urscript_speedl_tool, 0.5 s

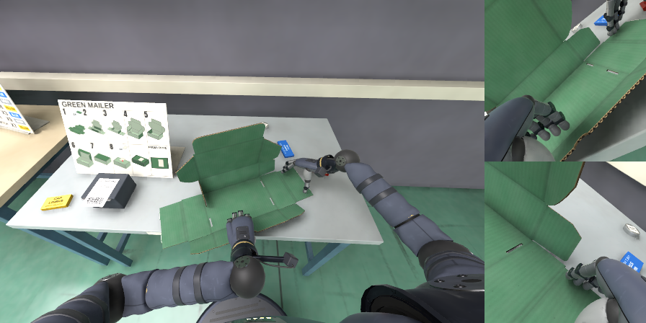R 212 606 445, -23 97 -10, -58 -5 81, 96, tips 15 -13 122, 21 106 124, 4 106 125, -13 107 121, -28 103 103. L 11 591 225, -2 97 24, 9 24 -97, 60, tips 15 -9 124, 21 -84 126, 4 -85 125, -13 -85 121, -28 -87 109. Base. Head -10 48. Camera 623, 0 74 67, 100 0 0

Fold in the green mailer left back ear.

speedl(in_tool([0.000, 0.000, 0.000, 0.00, 0.00, 0.00]), a=5) # right
rq_move(19) # right
set_thumb([0.000, 0.000, 0.000]) # right
set_index([0.000, 0.000, 0.000]) # right
set_middle([-0.002, 0.001, 0.001]) # right
set_ring([0.000, 0.000, 0.000]) # right
set_little([0.000, 0.000, 0.000]) # right
speedl(in_tool([-0.010, -0.043, -0.027, 0.00, 0.00, 0.00]), a=5) # left
rq_move(94) # left
set_thumb([0.000, 0.000, 0.000]) # left
set_index([0.000, 0.000, 0.000]) # left
set_middle([0.000, 0.000, 0.000]) # left
set_ring([0.000, 0.000, 0.000]) # left
set_little([0.000, 0.000, 0.000]) # left
set_base([0.000, 0.000, 0.000])
set_head([0.00, 0.00])
